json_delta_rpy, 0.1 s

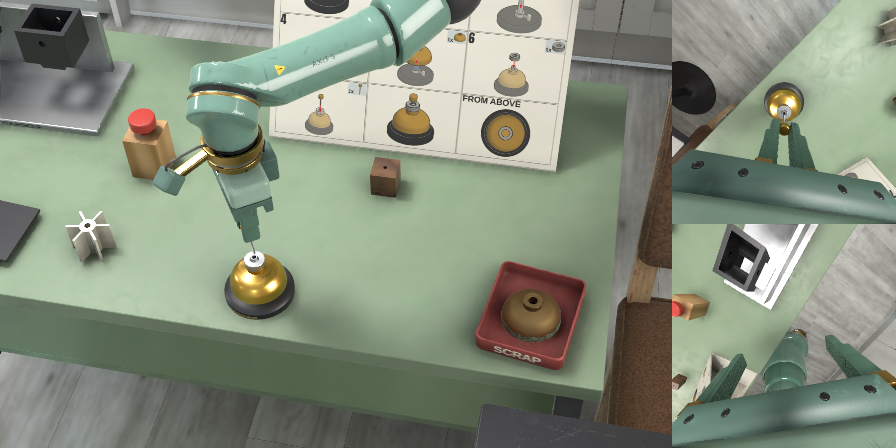R 469 -105 254, 0 0 -100, 0 -100 0, 110. L 546 438 133, 0 0 -100, -18 -98 0, 14. Base. Camera 852 1260 1114, -30 -58 -75, -85 52 -6

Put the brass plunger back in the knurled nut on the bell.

{"left": {"grip": 0.10}}
